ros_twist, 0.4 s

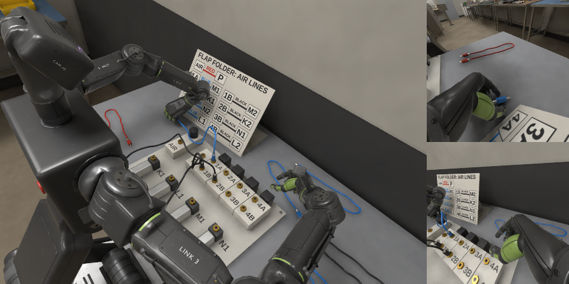R 471 -336 159, -16 66 -73, 97 24 0, 14, tips 15 27 124, 15 67 125, 6 44 74, -10 40 66, -22 39 60. L 495 278 6, 13 43 -89, 97 -22 4, 14, tips 15 -26 125, 15 -67 125, 7 -43 74, -10 -40 66, -21 -39 60. Base. Camera -28 -564 826, 48 51 -71, 76 -64 6

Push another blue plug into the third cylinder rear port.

right_twist: {linear: {x: 0.000, y: 0.000, z: 0.000}, angular: {x: 0.00, y: 0.00, z: 0.00}}
right_gripper: {position: 0.014}
right_thumb: {thumb_x: 0.000, thumb_y: 0.000, thumb_z: 0.000}
right_index: {index_x: 0.000, index_y: 0.000, index_z: 0.000}
right_middle: {middle_x: 0.000, middle_y: 0.000, middle_z: 0.000}
right_ring: {ring_x: 0.000, ring_y: 0.000, ring_z: 0.000}
right_little: {little_x: 0.000, little_y: 0.000, little_z: 0.000}
left_twist: {linear: {x: -0.002, y: 0.000, z: 0.000}, angular: {x: 0.00, y: 0.01, z: 0.00}}
left_gripper: {position: 0.004}
left_thumb: {thumb_x: 0.001, thumb_y: -0.020, thumb_z: 0.000}
left_index: {index_x: 0.001, index_y: 0.016, index_z: 0.000}
left_middle: {middle_x: 0.000, middle_y: 0.000, middle_z: 0.000}
left_ring: {ring_x: 0.000, ring_y: 0.000, ring_z: 0.000}
left_little: {little_x: 0.000, little_y: 0.000, little_z: 0.000}
cmd_vel: {linear: {x: 0.000, y: 0.000}, angular: {z: 0.000}}
